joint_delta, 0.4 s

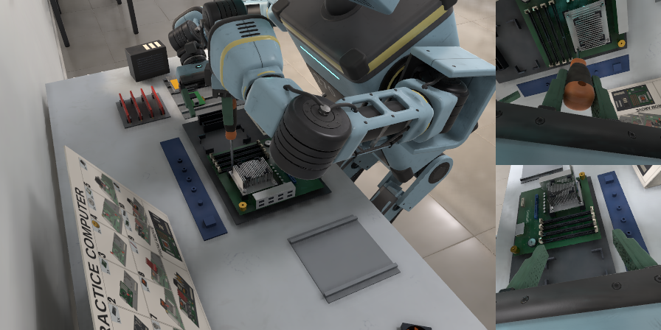R joints 79 65 -49 129 -69 56 -41, 397 -137 129, 0 82 -57, 100 1 0, 90. L joints 132 18 -78 108 105 -101 -116, 405 26 213, 1 1 -100, 49 87 1, 31. Torso joints 355. Base. Camera 659 735 732, -29 -69 -66, -92 40 -2

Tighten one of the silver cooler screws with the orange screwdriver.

R498500500500500499498500 L547507446498533548902469 T502 B500500500
